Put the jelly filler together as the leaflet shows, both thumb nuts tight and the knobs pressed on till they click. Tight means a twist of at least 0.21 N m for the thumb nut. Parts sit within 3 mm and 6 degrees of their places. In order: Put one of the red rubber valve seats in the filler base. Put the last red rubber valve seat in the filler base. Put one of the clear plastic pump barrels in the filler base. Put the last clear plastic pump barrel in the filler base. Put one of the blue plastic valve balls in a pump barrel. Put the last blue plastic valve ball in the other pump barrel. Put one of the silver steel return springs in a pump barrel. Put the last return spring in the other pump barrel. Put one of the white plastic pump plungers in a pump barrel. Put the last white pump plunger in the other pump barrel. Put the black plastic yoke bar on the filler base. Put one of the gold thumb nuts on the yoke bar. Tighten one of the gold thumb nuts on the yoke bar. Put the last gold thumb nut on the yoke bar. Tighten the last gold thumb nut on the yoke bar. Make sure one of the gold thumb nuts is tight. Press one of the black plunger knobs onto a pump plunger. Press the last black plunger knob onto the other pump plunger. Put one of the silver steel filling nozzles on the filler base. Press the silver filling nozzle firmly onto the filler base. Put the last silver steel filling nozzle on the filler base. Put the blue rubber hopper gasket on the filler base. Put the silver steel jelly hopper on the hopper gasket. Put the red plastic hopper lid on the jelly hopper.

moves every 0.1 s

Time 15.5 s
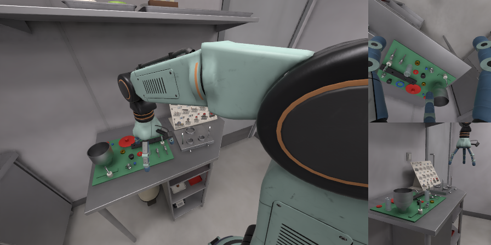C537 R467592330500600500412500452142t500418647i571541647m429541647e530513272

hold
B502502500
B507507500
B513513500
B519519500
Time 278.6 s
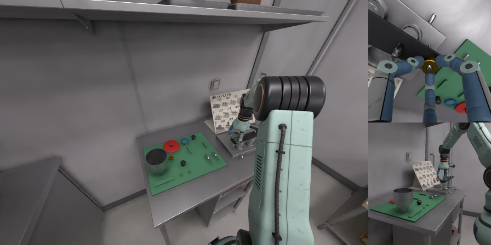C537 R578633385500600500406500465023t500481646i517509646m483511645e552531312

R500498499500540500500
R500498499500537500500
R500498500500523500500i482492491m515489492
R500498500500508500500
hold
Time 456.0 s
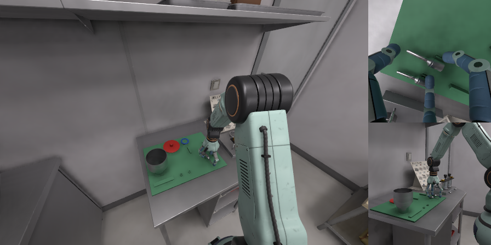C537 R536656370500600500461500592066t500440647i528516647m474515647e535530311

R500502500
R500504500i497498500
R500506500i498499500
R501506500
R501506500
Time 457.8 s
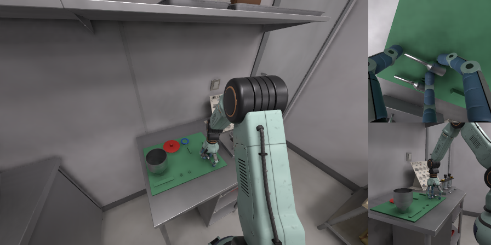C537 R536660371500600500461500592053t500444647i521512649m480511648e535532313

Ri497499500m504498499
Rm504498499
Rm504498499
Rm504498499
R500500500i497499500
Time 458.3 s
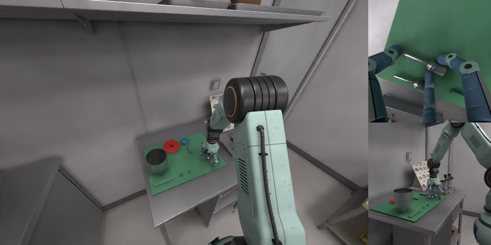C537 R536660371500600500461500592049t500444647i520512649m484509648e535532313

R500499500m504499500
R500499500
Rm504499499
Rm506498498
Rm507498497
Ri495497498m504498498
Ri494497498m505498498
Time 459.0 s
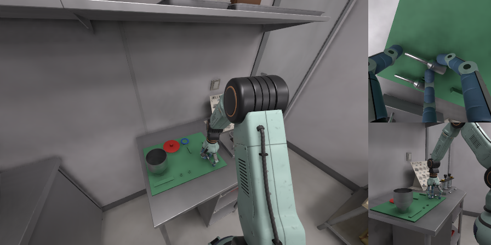C537 R536659371500600500461500592047t500444647i519510649m485508648e535532313

Rm506497497
hold
Rm507499497
hold
Rm508500497
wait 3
R500500500
hold
R500499500
hold
hold
Rm507499497
R500499499
R500498499
hold
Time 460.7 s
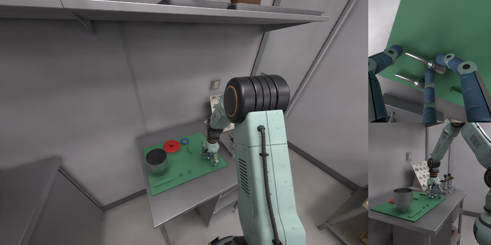C537 R536659370500600500461500592046t500444647i519510649m487508647e535531312

R499498500
R499497500
R500496500
R500496500
R500496501m503499499
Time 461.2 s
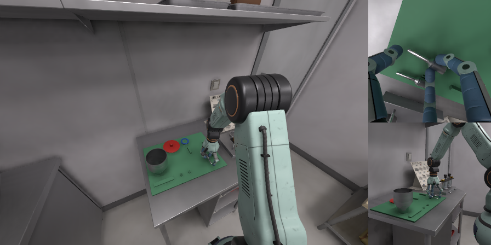C537 R536657370500600500461500592044t500444647i518509649m489508647e535531311

R500497501
hold
hold
hold
R500502500501500500500
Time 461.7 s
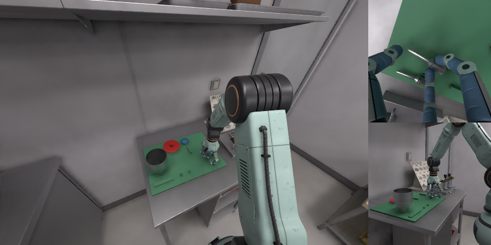C537 R536656371500600500461500592044t500444647i518509649m488507647e535530311

R501503500502500501500
R501503499502500501500
R501503499502500501500
R500503500503500501500
R500503500503500501500
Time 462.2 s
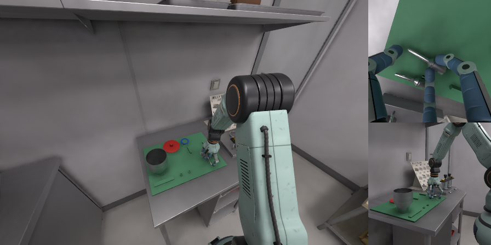C537 R537658371498600505461495592044t500444647i518509649m488507647e536530311

R500502500
R500502500
hold
R500502500
R500503500
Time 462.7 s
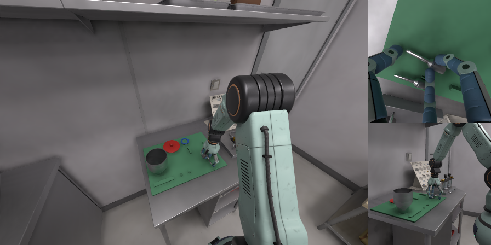C537 R537659371498600506461494592044t500444647i518509649m488507647e536530311

hold
Ri498500499
R501503500i498500500m504499498
hold
Rm503499498
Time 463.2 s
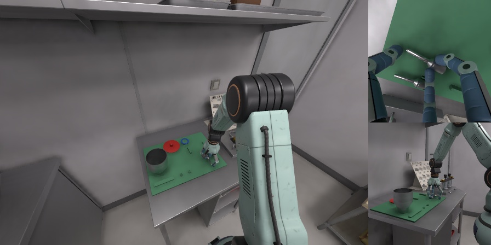C537 R537659371497600506461494592044t500444647i518509648m489507646e536530311

Rm503499499
Ri499500500
Rm503500499
hold
hold
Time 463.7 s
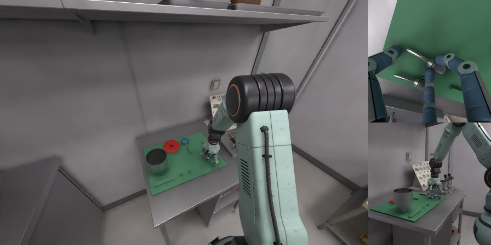C537 R537659371497600506461494592044t500444647i518509648m489506646e536530311

R500502500
R500501500
Ri499499500m502500499
hold
hold
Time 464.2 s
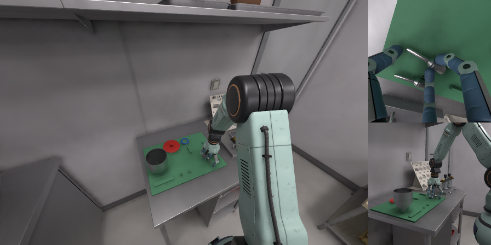C537 R537659371498600506461494592044t500444647i518509648m489506646e536530311

Ri511506500m491505500
Ri509506499m492505499
Rm492505499
Ri508506499m490506499
Ri504503499m488507501
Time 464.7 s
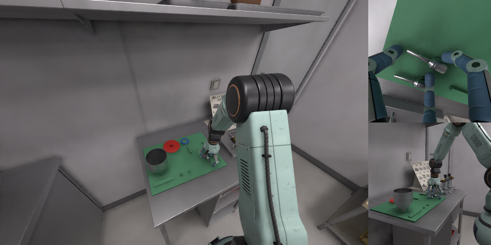C537 R537659371498600506461494592060t500444647i529516647m478513645e536530311

hold
Ri500500499m495503501
Rm498501501
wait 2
R500494499
R500488499
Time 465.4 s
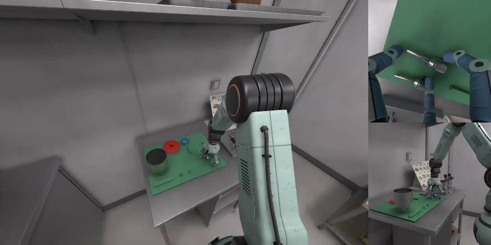C537 R537658370498600506461494592067t500444647i530516646m470517647e536530310

R500485500
R500486501
R500491501
hold
hold
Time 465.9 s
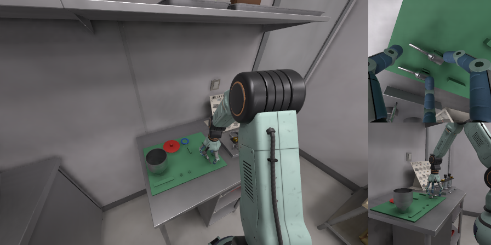C537 R537653371498600506461494592067t500444647i530516646m470517647e536527307

hold
R500500499500492500500t500513500i490495500m510494500
R500500498500484499500
R500500497499481499500t500512500i491495500m509495500
R500500497499481499500t500512500
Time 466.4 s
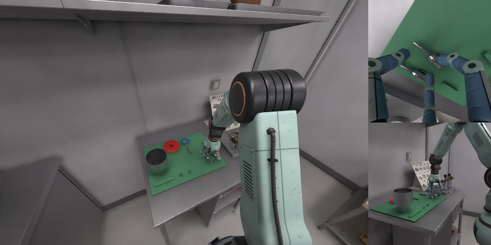C537 R537653370498600504442495581044t500457647i520512646m479512647e536527307

R501500498500481499500t500512500i498499500m502499500
R501500497500482500500t500512500
R500500497500482500500t500512500
R500500497500481499500t500507500m501499500
R500500497499481499500t500507497i490494495m511494495
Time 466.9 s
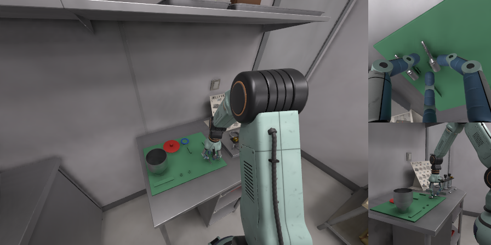C537 R537653368498600503417496555031t500473647i519511646m481511647e536527306

R500499497499482499500t500505500i499500500m501500500
R501499497500482499500t500507498i493496497m507496497
R501500497500481499500t500513495i487493493m513493492
R500501497499481499500t500500501i504502502m496502502
R500500497499482499500
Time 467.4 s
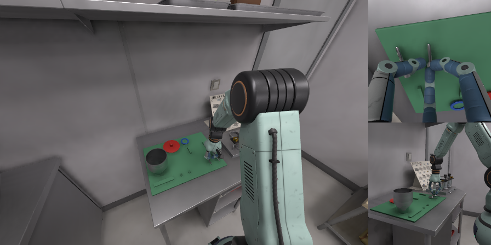C537 R537652367498600502403498523012t500483644i511506643m490506643e536527306

R500500498500482499500
R501500498500482500500m494503502
R500500497500482500500
R500500497500482499500
R500500497500481499500
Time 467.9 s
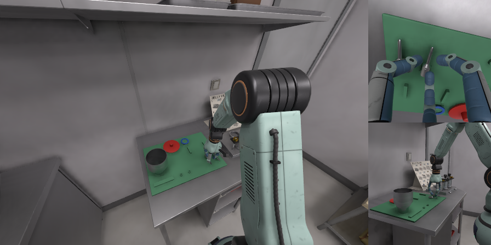C537 R537652365499600501401499488028t500478647i519511647m481511647e536526305

R500499498499481499500
R500499498499482499500
R500500498500483499500
R500500498500489500500
hold
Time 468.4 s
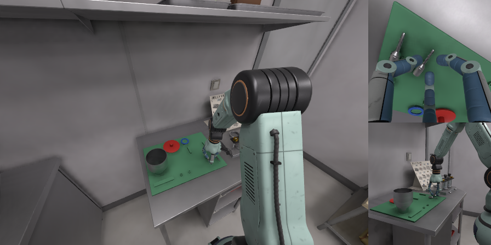C537 R537652364500600500408500462028t500478647i519511647m481511647e536526305

hold
hold
R500505500500501500500
R500509500500502500500
R499511500500502500500
R498511499500502500500
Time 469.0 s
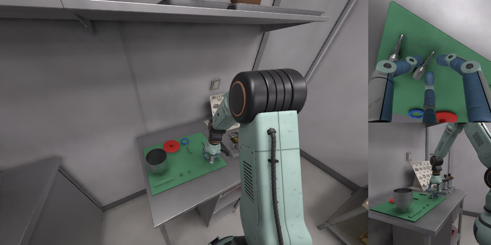C537 R537655364500600500407500464028t500478647i519511647m481511647e536527307

R499509499
R500506500
R500505500
R500505500
R500505500
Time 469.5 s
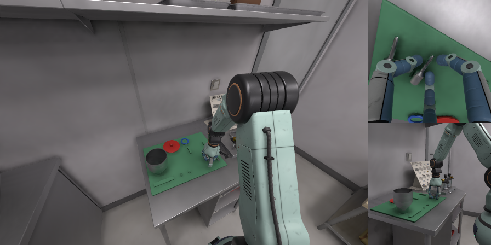C537 R537659364500600500406500465028t500478647i519511647m481511647e535529309

R500505500
hold
hold
hold
Rt500504501i497498500m503498500
hold
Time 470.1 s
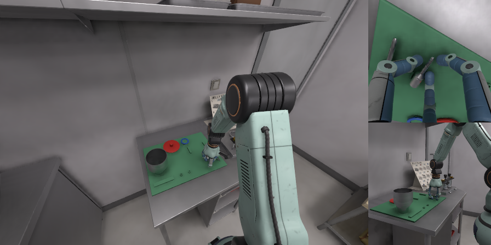C537 R537660364500600500406500465025t500480647i518510647m482510647e535529310

Rt500504501
Rt500504501i497498501m503498501
Rt500504500i497498500m503498500
Rt500505500i497498500m503498500
Rt500505500i496498499m504498499
